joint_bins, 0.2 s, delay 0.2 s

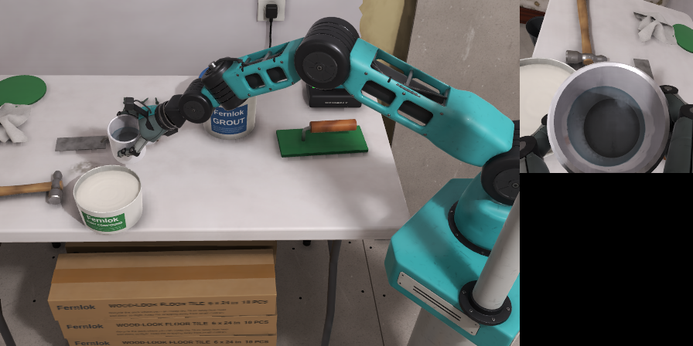R joints -22 64 67 -8 -5 60, 740 340 903, 68 43 -60, 69 -65 32, 65, tips 0 -39 121, 19 36 123, 0 41 123, -19 43 123. Camera -166 900 1798, 48 -54 -70, -73 -68 3

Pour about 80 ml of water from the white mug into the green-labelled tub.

126 131 117 130 142 119 122 128 128 128 128 128 128 128 128 128 128 128 128
